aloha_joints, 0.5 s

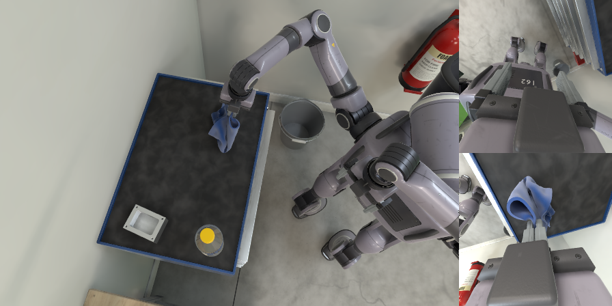R joints -1 123 14 97 117 -93 -29, 374 -470 176, 9 -11 -99, 66 -74 14, 6. L joints 152 -3 -98 71 -28 100 -105, 274 -55 293, 0 0 -100, 0 -100 0, 94. Torso joints 354. Camera 655 -55 1070, -20 -31 -93, -84 54 0
[2.647, -0.059, -1.717, 1.234, -0.489, 1.748, -1.829, 1.00, -0.024, 2.148, 0.240, 1.692, 2.046, -1.615, -0.509, 0.06, 0.354]

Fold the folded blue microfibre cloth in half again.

[2.646, -0.058, -1.717, 1.235, -0.489, 1.748, -1.829, 1.00, -0.154, 2.317, 0.369, 1.282, 2.092, -1.727, -0.733, 0.00, 0.354]
